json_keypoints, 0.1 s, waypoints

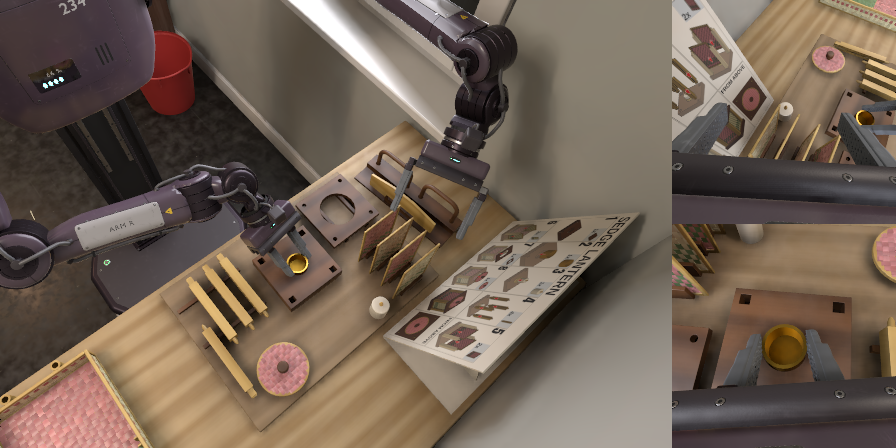R 490 152 49, 69 13 -72, 19 -98 1, 43. L 632 328 247, 33 -70 -64, -91 -42 0, 110. Base. Camera 786 -74 943, -31 34 -89, 64 76 7
{"right": {"points": [408.1, 137.2, 135.2, 484.6, 183.1, 49.1, 496.3, 121.7, 49.5]}, "left": {"points": [592.6, 411.5, 323.7, 572.9, 300.2, 247.2, 690.7, 355.2, 247.3]}, "base": [0.0, 0.0, 0.000]}

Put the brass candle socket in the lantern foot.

{"right": {"points": [407.5, 135.5, 133.4, 481.5, 190.2, 47.2, 497.3, 114.3, 47.4]}, "left": {"points": [592.6, 411.9, 323.4, 572.9, 300.6, 246.9, 690.7, 355.6, 247.0]}, "base": [-0.5, -0.5, 0.000]}
